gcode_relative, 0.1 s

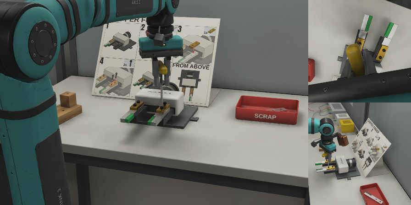R 534 -92 156, 0 -1 -100, -42 91 -1, 17. Base. Camera -666 -395 536, 91 25 -34, 26 -97 -2

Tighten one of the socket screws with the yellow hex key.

G91 G1 X0.7 Y0.0 Z-0.4 A0.0 B-0.1 C10.5 S0.1
